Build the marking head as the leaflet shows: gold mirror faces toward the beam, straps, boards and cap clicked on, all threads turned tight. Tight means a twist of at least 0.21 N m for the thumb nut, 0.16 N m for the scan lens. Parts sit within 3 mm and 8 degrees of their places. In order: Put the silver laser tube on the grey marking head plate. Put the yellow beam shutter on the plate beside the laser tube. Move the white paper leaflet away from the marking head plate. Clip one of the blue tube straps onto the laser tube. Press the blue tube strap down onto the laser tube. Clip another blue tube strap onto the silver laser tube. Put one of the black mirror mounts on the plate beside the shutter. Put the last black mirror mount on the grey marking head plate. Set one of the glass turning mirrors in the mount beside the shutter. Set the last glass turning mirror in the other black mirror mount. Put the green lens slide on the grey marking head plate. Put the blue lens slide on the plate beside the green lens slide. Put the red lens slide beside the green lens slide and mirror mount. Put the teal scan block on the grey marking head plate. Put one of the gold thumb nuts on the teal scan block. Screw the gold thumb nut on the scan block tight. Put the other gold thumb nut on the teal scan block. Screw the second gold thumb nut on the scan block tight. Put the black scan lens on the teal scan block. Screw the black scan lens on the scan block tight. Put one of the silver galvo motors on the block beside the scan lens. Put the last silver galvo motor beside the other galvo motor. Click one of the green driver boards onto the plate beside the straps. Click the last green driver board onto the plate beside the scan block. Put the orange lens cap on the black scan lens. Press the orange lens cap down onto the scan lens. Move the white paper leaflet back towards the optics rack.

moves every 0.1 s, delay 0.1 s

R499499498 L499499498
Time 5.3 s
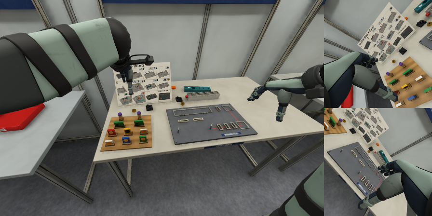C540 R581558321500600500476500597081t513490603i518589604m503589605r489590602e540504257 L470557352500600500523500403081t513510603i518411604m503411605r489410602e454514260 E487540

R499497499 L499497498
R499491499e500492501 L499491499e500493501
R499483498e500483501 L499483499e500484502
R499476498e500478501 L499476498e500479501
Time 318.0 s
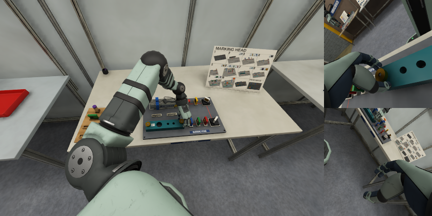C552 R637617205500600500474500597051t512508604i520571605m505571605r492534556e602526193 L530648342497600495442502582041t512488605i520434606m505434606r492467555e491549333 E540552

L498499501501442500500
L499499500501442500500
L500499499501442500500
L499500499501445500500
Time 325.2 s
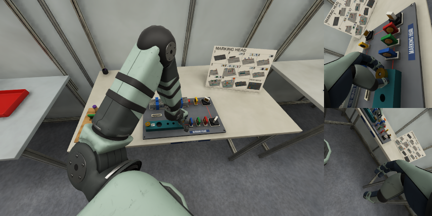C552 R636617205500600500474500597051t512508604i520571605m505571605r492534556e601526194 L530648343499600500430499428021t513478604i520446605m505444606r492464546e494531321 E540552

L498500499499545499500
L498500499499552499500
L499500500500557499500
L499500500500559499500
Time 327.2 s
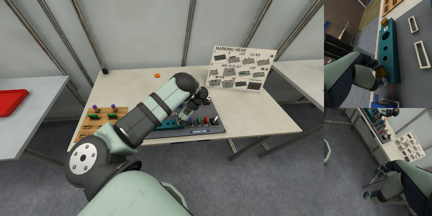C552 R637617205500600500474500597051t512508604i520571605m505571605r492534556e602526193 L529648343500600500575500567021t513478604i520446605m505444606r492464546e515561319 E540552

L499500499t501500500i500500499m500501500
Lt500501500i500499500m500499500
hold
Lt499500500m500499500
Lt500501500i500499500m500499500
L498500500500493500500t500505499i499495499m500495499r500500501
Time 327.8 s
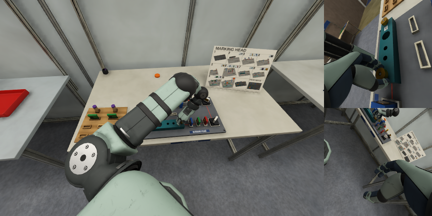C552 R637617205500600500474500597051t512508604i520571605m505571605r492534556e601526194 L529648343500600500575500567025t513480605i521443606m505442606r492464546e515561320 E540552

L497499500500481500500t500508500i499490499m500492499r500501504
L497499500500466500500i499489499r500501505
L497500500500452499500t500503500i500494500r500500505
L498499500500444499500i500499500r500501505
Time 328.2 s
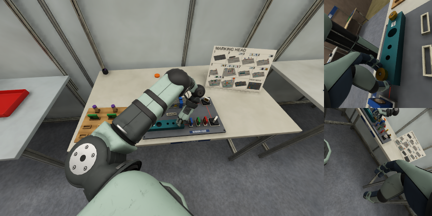C551 R636617205500600500474500597051t512508604i520571605m505571605r492534556e601526194 L529648343500600500554500584040t513487605i520434605m505435605r492465550e509560325 E540552

L499498499500442500500
L499499499500442500500
L499499499500442500500r500500501e469474507
L498499500500442500500
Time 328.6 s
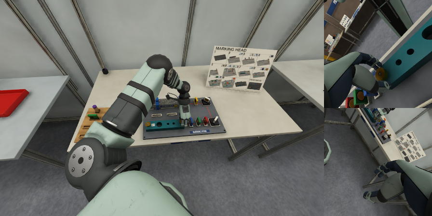C552 R637617205500600500474500597051t512508604i520571605m505571605r492534556e602526193 L529648342500600500473500596041t513487604i520433605m505434605r492466555e496552332 E540552

L498499500500442500500
L498500500501443499500
L499500500501443499500
L499500499500442500500
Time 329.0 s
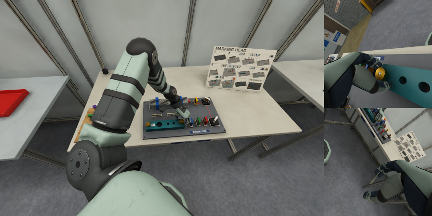C552 R637617205500600500474500597051t512508604i520571605m505571605r492534556e602527193 L529648342500600500410500543041t513487604i520433605m505434605r492466555e484541332 E540552

L500499499500442500500
L500499500501446500500
L500499500501453500500
L500499500501458500500
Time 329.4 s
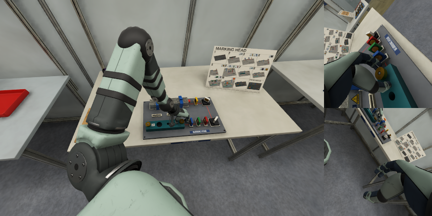C552 R637617205500600500474500597051t512508604i520571605m505571605r492534556e602527194 L529648342500600499407499462041t513487604i520433605m505434605r492466555e484534329 E540552

L500500500501460500500e530498483
L500500500501460500500e524506490
L499500500500459500500
L499499501500456500500
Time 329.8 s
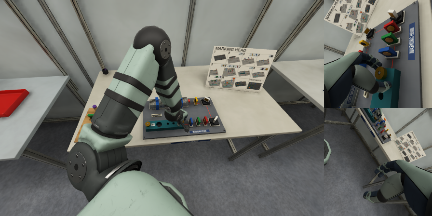C551 R637617205500600500474500597051t512508604i520571605m505571605r492534556e601526194 L529648342500600500445499417041t513487604i520433605m505434605r492466555e495533323 E540552

L500500501500452500500
L500500500501447500500
L499500500501443501500
L499500500500441501500
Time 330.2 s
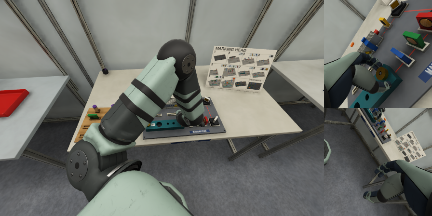C551 R637617205500600500474500597051t512508604i520571605m505571605r492534556e601526194 L529648343500600500510500400041t513487604i520433605m505434605r492466555e509537314 E540552

L499500499500441500500
L499501499500441500500
L499501499500441500500
L499500499499442500500
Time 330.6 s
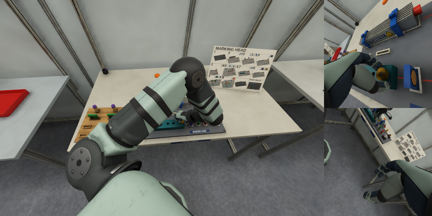C551 R636617206500600500474500597051t512508604i520571605m505571605r492534556e601526194 L529648343500600500582500443041t513487604i520433605m505434605r492466555e516547313 E540552

L498500500499442500500e506529504
L498500500500442499500e505525504
L499499500500442500500e497522510
L498499499500442500500
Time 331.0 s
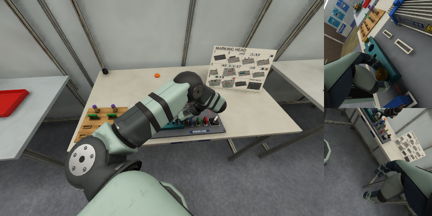C552 R636617205500600500474500597051t512508604i520571605m505571605r492534556e601526194 L529648343500600500597500525041t513487604i520433605m505434605r492466555e518558316 E540552

L498500499500442500500e473512529
L497500499499449499500
L497499499499460499500e462504530
L497499499500475500500
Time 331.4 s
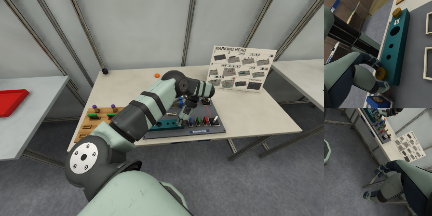C552 R636617205500600500474500597051t512508604i520571605m505571605r492534556e601526194 L529648343500600500547500588041t513487604i520433605m505434605r492466555e507563327 E540552

L498499498500489500500
L499499498
hold
hold
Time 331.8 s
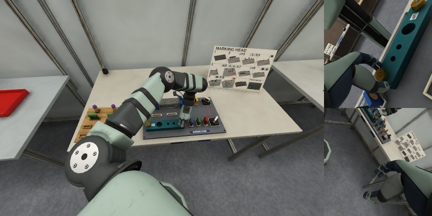C552 R637617205500600500474500597051t512508604i520571605m505571605r492534556e602526193 L529648343500600500526500597041t513487604i520433605m505434605r492466555e500564332 E540552

hold
Lt500498500i500501500m500502500
Lt500495500i500505500m500505500
hold
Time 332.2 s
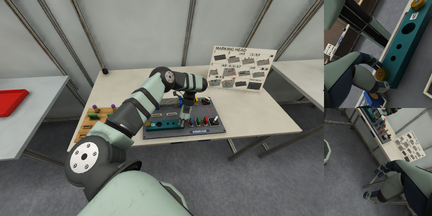C552 R637617205500600500474500597051t512508604i520571605m505571605r492534556e601526193 L529648343500600500526500597041t513487604i520433605m505434605r492466555e500564332 E540552

Lt499496500i500505500m500505500
Lt499496500i500504500m500505500
Li500504500m500505500
Lt500496500i500504500m500505500
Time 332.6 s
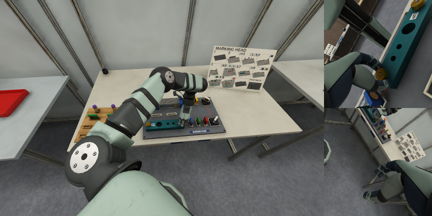C552 R637617205500600500474500597051t512508604i520571605m505571605r492534556e601526194 L529648343500600500526500597029t512482604i520439605m505441605r492466555e500564332 E540552

Lt500501500i500504500m500505500
Li500504500m500500499
Li500504500m500499499
L499500500500502500500t500498500i500499500m500502499
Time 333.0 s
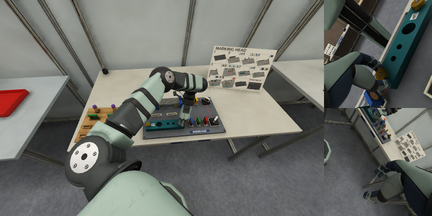C551 R637617205500600500474500597051t512508604i520571605m505571605r492534556e601526194 L529647343500600500526500596026t512482604i520444605m505443605r492466555e500564333 E540552

L499500500500512500500t501489498i499503499m500506499r500500499
L499500500500524500500t501485497i499506498m500509498r500500497
L499500499501540500500t501488497m500507498
L499499499501552499500t500487496m500508497
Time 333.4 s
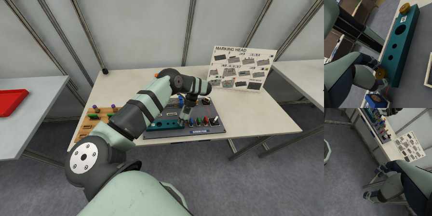C552 R637617205500600500474500597051t512508604i520571605m505571605r492534556e602526193 L529648343500600499549501587023t513479604i520444605m505444605r492466553e506563328 E540552

L498500499500558500500t500484496i499508498m499509497r500500498
L498500500500559500500t500482495i499509498m499510496r500500498
L498500500500559500500t500480494i499510497m499511496r500500498
L499500500500558500500t500478493i499511497m500512496r500500498
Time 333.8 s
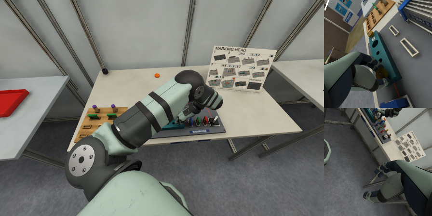C551 R636617205500600500474500597051t512508604i520571605m505571605r492534556e601526194 L529648343500600500598500521022t514479604i520444605m505445605r492466551e518555315 E540552

L498500500500558500500t499485496i499508498m500508497r500500498e504475479
L498499500500558499500t499484495r500500498e494478494
L499499501500559499500t499483495r500499498e490479500
L499500501500559500500t500481494i499509497m500509496
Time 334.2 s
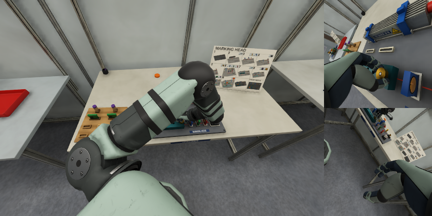C551 R636617206500600500474500597051t512508604i520571605m505571605r492534556e601526194 L529648343500600499580500440022t513479604i520445605m504446605r492466548e519544307 E540552

L499500500500558499500t500478493i499510497m500510496e488481501
L499500499500557499500t501477493r500499499e481485512
L499500500500554499500i498510497m500510496
L499500500500551499500t500478493
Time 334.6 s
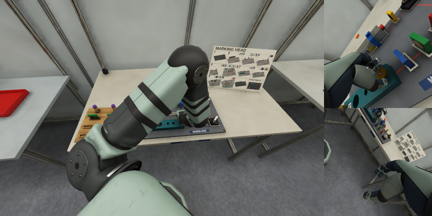C551 R636617206500600500474500597051t512508604i520571605m505571605r492534556e601526194 L529648343499600500507500400021t513479604i520445605m504446605r492465547e514536309 E540552

L499499499500547499500
L499500499500543500500
L499500500500540500500
L499500500499539499500
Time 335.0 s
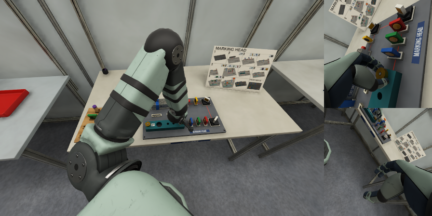C552 R637617205500600500474500597051t512508604i520571605m505571605r492534556e601526194 L530648343499600500444500417021t512478604i520444605m504445605r492464547e501532318 E540552

L499500500499540499500
L499500500500541499500
L499500500500547500500t500481494i499510497
L499500500500554500500
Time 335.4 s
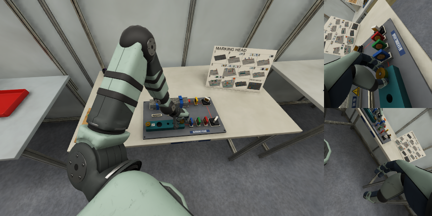C552 R637617205500600500474500597051t512508604i520571605m505571605r492534556e602526193 L530648342500600500407500462021t512479604i520444605m504445605r492464547e485534328 E540552

L499500500500558500500
L499500500500559499500t501479493i498511497m500511495
L499500500500559500500t501478493
L498500500500559500500
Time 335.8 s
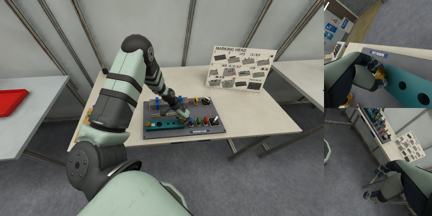C552 R637617205500600500474500597051t512508604i520571605m505571605r492534556e602526193 L530648343500600500410500544021t512479604i520445605m504446605r492464547e483540332 E540552

L498500500500559500500
L499500499500559500500t501479493i499511496
L499500499500559500500
L499500500500559500500
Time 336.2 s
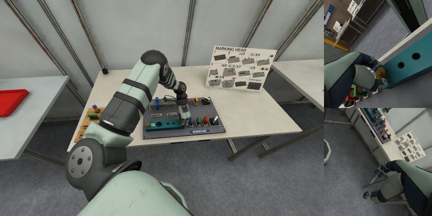C552 R637617205500600500474500597051t512508604i520571605m505571605r492534556e601526193 L529648343500600500476500597021t512478604i520445605m504445605r492464547e493550332 E540552

L498500500501559500500t501480493
L498500500501558500500t501481494
L499500500500549501500t501479493
L499500500500538501500
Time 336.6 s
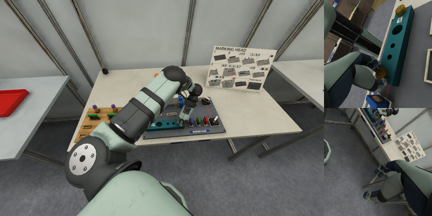C551 R637617205500600500474500597051t512508604i520571605m505571605r492534556e601526194 L529648343500600500557500582021t512478604i520444605m504445605r492464547e508559326 E540552

L498499500500523500500
hold
hold
L498500500t501484495i498509497m500509496
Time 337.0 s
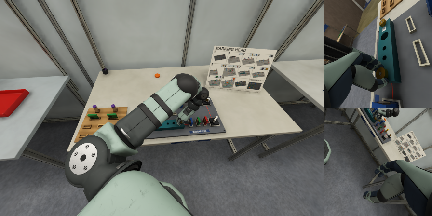C551 R636617205500600500474500597051t512508604i520571605m505571605r492534556e601526194 L529648343500600499578501563021t512478604i520444605m504445605r492464547e516561319 E540552

Lt500493498i499504499m500504498
Lt501500500i501500500m500501500
Lt500501500i500499500m500499500
Li500499500
L498500500500498500500i500499500m500499500
L498500500500488500500t500501500i500498500m500499500
L498500500500475500500t500506500i500494500m500494500r500501501
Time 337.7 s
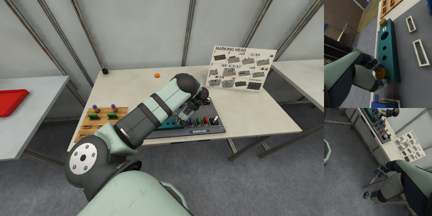C551 R636617205500600500474500597051t512508604i520571605m505571605r492534556e601526194 L529648343500600500577501564025t512480604i520442605m504443605r492464547e516561319 E540552

L498500500500460499500t501509500i500492500m501490500r500501504
L498500500500448499500t501506500r500502506
L498499499500443500500m501496500r500501506
L499499499500442500500i499499500r500500504
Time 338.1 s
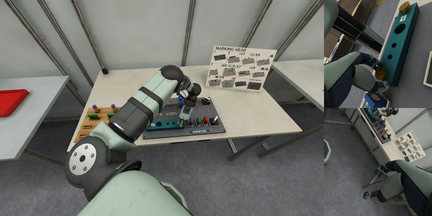C552 R636617205500600500474500597051t512508604i520571605m505571605r492534556e601526194 L529648343500600500532500595040t512487604i521435605m505434605r492466550e504559328 E540552

L499499499500442500500r500500503
L499499499500441500500
L499499499500441499500
L498499500501442499500
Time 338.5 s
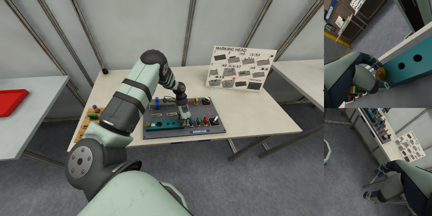C552 R637617205500600500474500597051t512508604i520571605m505571605r492534556e602526193 L530648343499600500449500586042t513488604i520434605m505433605r492466555e492549333 E540552

L498499500501442500500e476477498
L499499500500442500500
L500499499500442500500
L499500500501443500500
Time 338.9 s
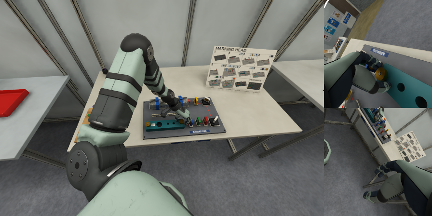C552 R637617205500600500474500597051t512508604i520571605m505571605r492534556e602526193 L530648342499600500401500517042t513488604i520434605m505433605r492466555e482538332 E540552

L499499500501449500500
L499499500501456499500
L500499500501459499500
L499500500500460500500
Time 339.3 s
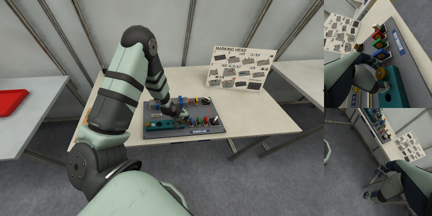C551 R637617205500600500474500597051t512508604i520571605m505571605r492534556e602526194 L530648342500600500416499445042t513488604i520434605m505433605r492466555e487533327 E540552

L499499501500461500500
L499500500500460500500
L500500500501456500500
L500500500501452501500
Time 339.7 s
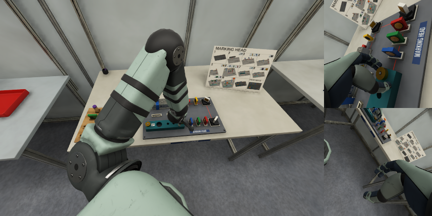C551 R637617205500600500474500597051t512508604i520571605m505571605r492534556e601526194 L529648343500600499460499408042t513488604i520434605m505433605r492466555e503532316 E540552

L500500500500447500500
L499500500500443500500
L498500500500441500500
L498501500500441500500
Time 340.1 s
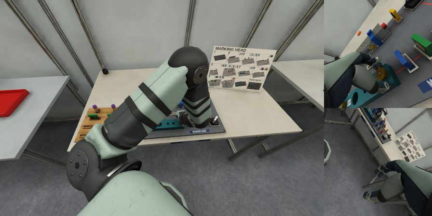C551 R636617206500600500474500597051t512508604i520571605m505571605r492534556e601526194 L530648343500600500534500406042t513488604i520434605m505433605r492466555e515538309 E540552

L499501500500441500500
L499500500500441500500
L498499500499441500500
L498500500499442500500
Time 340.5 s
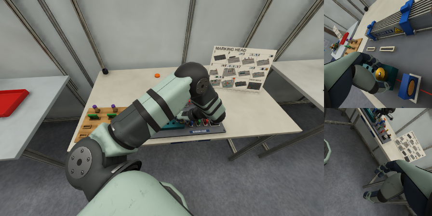C551 R636617206500600500474500597051t512508604i520571605m505571605r492534556e601526194 L529648343500600501594500465042t513488604i520434605m505433605r492466555e518549312 E540552

L499500499499442500500e500531511
L499500499500442500500
L499499500500442500500e484519523
L498500499500442499500e469510531
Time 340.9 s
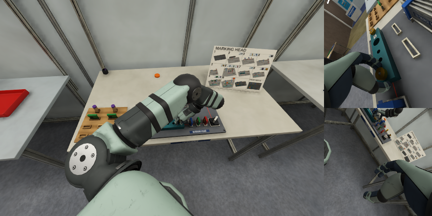C552 R636617205500600500474500597051t512508604i520571605m505571605r492534556e601526194 L529648343500600500587500549042t513488604i520434605m505433605r492466555e517561318 E540552

L497499499499451500500e465505532
L497499500499462500500
L498499499500478500500
L499499499500491500500
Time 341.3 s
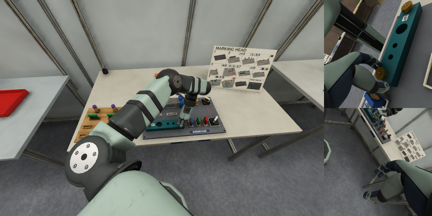C552 R636617205500600500474500597051t512508604i520571605m505571605r492534556e601526193 L530648343500600500533500594042t513488604i520434605m505433605r492466555e504564330 E540552

L499499498
hold
Lt500499500
Lt500496500i500504500m500504500
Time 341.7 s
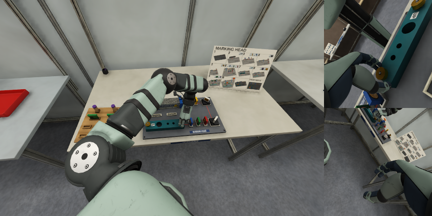C551 R636617205500600500474500597051t512508604i520571605m505571605r492534556e601526194 L529648343499600500526500597042t513488604i520434605m505433605r492466555e501565332 E540552

Lt500495500i500505500m500505500
Lt500495500i500505500m500505500
Lt500496500i500505500m500505500
Lt500496500i500504500m500505500
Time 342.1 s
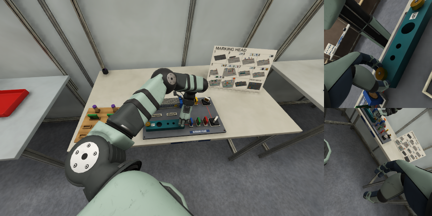C552 R637617205500600500474500597051t512508604i520571605m505571605r492534556e601526193 L529648343499600500526500597033t513484604i520438605m505438605r492466555e501565332 E540552

Li500504500m500505500
Lt500496500i500499500m501500500
Li500499500m500499500
Lt500496500
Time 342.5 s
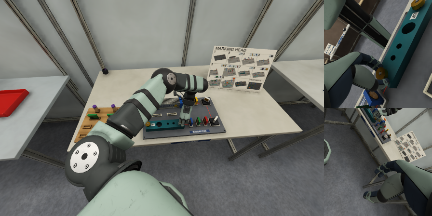C551 R637617205500600500474500597051t512508604i520571605m505571605r492534556e601526194 L529648343500600500526500597026t513479604i520441605m506441606r492466555e501565332 E540552

Li500503500m500505499
Lt501492498i500506499m500508498r500500498
Lt501490497i499508498m500509497
L498500498t501487496r500500497
L498500497t501485495i499508498m499508497
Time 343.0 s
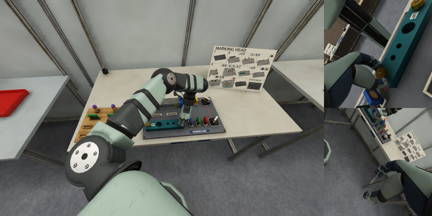C552 R636617205500600500474500597051t512508604i520571605m505571605r492534556e601526194 L529648343499600500526500597023t513478604i520442605m505442605r492466554e501565332 E540552

L498500497500508499500r500500498
L498500497500520499500t502482495i499508498m500509497r500500498
L499499497501536500500t502480494i499509498m500509497r500500498
L499499498501549500500t502477492i499510497m500510496r500500498
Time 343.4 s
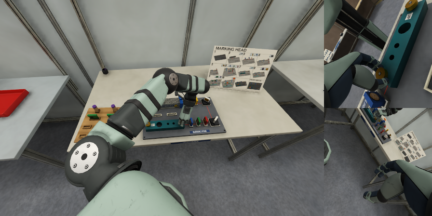C552 R637617205500600500474500597051t512508604i520571605m505571605r492534556e602526193 L530648342501600500538500592022t513478604i520443605m505444605r492466551e504564329 E540552

L498499498500556500500r500500498
L498499499500558500500i499511497r500499498
L498499499500559500500m500509497
L498499499500559500500t500477492
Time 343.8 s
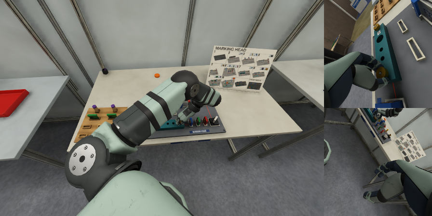C552 R636617205500600500474500597051t512508604i520571605m505571605r492534556e601526194 L529648343500600500591500540021t514477604i520443605m505445605r492466549e517557316 E540552

L498499499501558500500r499499499
L498500499501558500500e501476484
L498500500500558500500e494480495
L498500500500558500500e489481502
